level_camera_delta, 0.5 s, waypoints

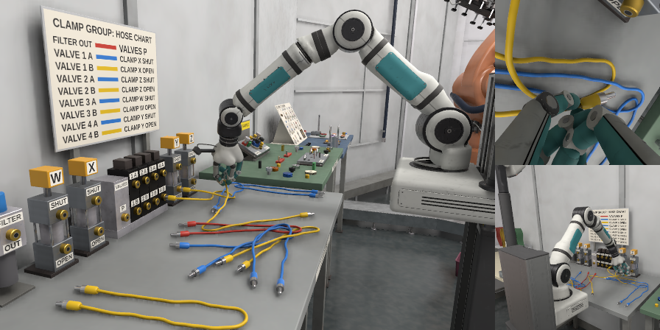R -72 325 1220, -9 93 35, 72 -18 67, 14, tips 0 -9 147, -20 7 93, 16 21 146, -5 8 147, 12 4 124. Base. Camera 393, 0 22 98, 100 -1 0

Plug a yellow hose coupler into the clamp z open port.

R494495504504470495486t500503498i500500501m500500500r501498498l500500500 B500500500
